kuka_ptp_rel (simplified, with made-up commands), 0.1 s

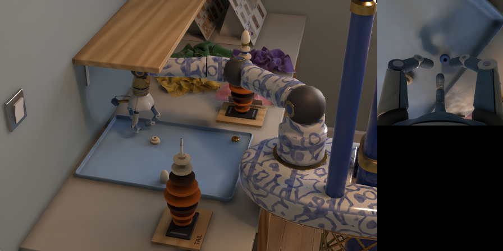R joints 48 98 94 64 -103 87 107, 652 -182 25, 8 -6 -99, -1 -100 6, 32, tips 0 -23 133, 24 14 133, -19 11 132. Torso joints 521. Base. Camera -99 1492 1184, 27 -80 -54, -95 -32 -1

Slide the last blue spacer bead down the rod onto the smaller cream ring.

PTP_REL {A1 -0.74, A2 -0.08, A3 0.16, A4 -1.82, A5 0.63, A6 0.09, A7 -1.70}
GRIP(26.7)
SET_index({index_x -4.3, index_y -2.1, index_z -0.8})
SET_middle({middle_x -0.5, middle_y 0.5, middle_z 0.9})
